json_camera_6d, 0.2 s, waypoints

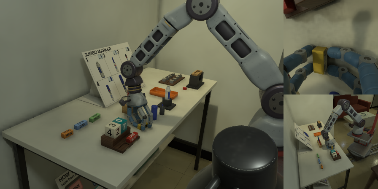R -9 135 1087, 13 97 19, -70 -4 71, 24, tips 20 -38 146, 18 2 138, -18 0 138, -18 -39 147. Base. Camera 536, 5 -93 -37
{"arm": {"position": [-0.009, 0.135, 1.087], "rotation": [-0.699, 0.230, -0.677, -0.702, -0.044, 0.710], "gripper": 0.024, "thumb": [0.020, -0.038, 0.146], "index": [0.018, 0.002, 0.138], "middle": [-0.018, 0.000, 0.138], "ring": [-0.018, -0.039, 0.147]}, "base": [0.000, 0.000, 0.000]}

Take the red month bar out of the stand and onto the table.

{"arm": {"position": [-0.009, 0.135, 1.087], "rotation": [-0.699, 0.230, -0.677, -0.703, -0.044, 0.710], "gripper": 0.062, "thumb": [0.019, -0.049, 0.146], "index": [0.018, 0.034, 0.146], "middle": [-0.018, 0.032, 0.146], "ring": [-0.018, -0.050, 0.146]}, "base": [0.000, 0.000, 0.000]}
